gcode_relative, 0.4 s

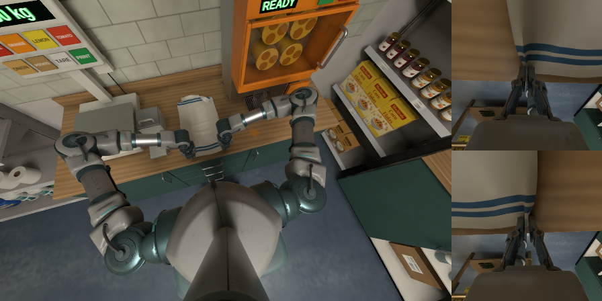R 365 -99 16, 0 0 -100, -1 -100 0, 7. L 362 89 16, 0 -1 -100, 0 -100 1, 2. Base. Head -16 69. Camera 48 -15 809, 35 -10 -93, -27 -96 0

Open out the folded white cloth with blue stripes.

T1 G91 G1 X0.9 Y0.8 Z14.9 A0.0 B0.0 C0.0 S7.2
T2 G91 G1 X0.0 Y-0.6 Z14.6 A0.0 B0.0 C0.0 S0.6
